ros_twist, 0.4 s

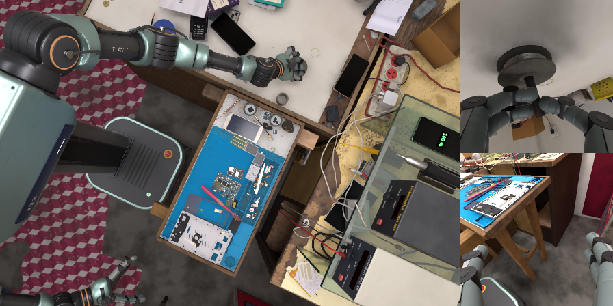R 346 -307 789, 68 54 -50, 56 -82 -14, 126, tips 0 -75 146, 12 74 147, -12 74 147. L 545 632 804, 44 61 -66, -60 75 29, 3, tips 0 12 130, 12 -7 130, -12 -10 131. Camera 484 167 1912, -3 6 -100, 91 42 0

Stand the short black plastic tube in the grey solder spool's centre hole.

right_twist: {linear: {x: 0.000, y: 0.000, z: 0.000}, angular: {x: 0.00, y: 0.00, z: 0.00}}
right_gripper: {position: 0.126}
right_thumb: {thumb_x: 0.000, thumb_y: 0.000, thumb_z: 0.000}
right_index: {index_x: 0.000, index_y: 0.000, index_z: 0.000}
right_middle: {middle_x: 0.000, middle_y: 0.000, middle_z: 0.000}
left_twist: {linear: {x: -0.003, y: -0.005, z: -0.018}, angular: {x: 0.14, y: -0.10, z: 0.00}}
left_gripper: {position: 0.000}
left_thumb: {thumb_x: 0.000, thumb_y: -0.003, thumb_z: -0.002}
left_index: {index_x: 0.000, index_y: 0.003, index_z: -0.002}
left_middle: {middle_x: 0.000, middle_y: 0.003, middle_z: -0.001}
